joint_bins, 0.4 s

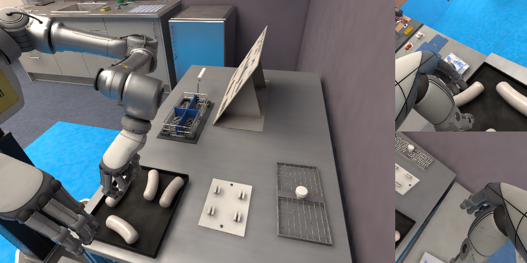R joints 60 64 -35 115 -118 92 -126, 585 -221 258, 0 0 -100, 100 0 0, 104, tips 9 -10 133, 25 112 135, 7 113 135, -11 113 131. L joints 66 34 -58 103 96 -70 -34, 562 -37 122, -1 0 -100, 31 95 0, 43, tips 14 -21 134, 26 -80 135, 7 -80 135, -11 -43 71. Torso joints 748. Base. Camera 873 -338 583, -27 73 -63, 95 29 -7

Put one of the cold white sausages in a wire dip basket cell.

128 128 128 128 128 128 128 255 128 128 128 128 128 128 128 128 128 128 128 128 132 108 116 111 118 138 130 105 128 128 128 128 128 128 128 128 128 128 128 128 128 128 128 128
